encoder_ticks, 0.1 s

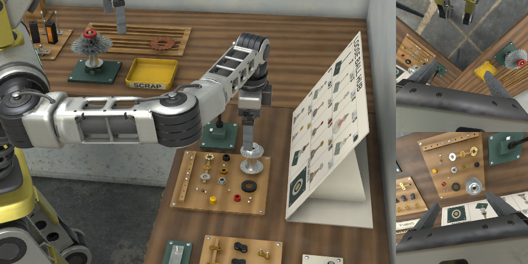R joints 98 37 -97 79 -83 89 -109, 527 -210 154, 0 1 -100, 49 87 1, 110. L joints 131 39 -94 114 128 -97 76, 320 121 324, 0 0 -100, 0 100 0, 110. Torso joints 433. Base. Camera 1 -1300 1046, 28 75 -60, 93 -36 -3
3168,2471,944,2944,1108,3061,802,110,3536,2491,975,3346,3501,949,2915,110,433,0,0,2048

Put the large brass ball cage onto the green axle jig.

3144,2475,960,2941,1085,3061,812,110,3536,2492,975,3346,3501,949,2914,110,433,0,0,2048
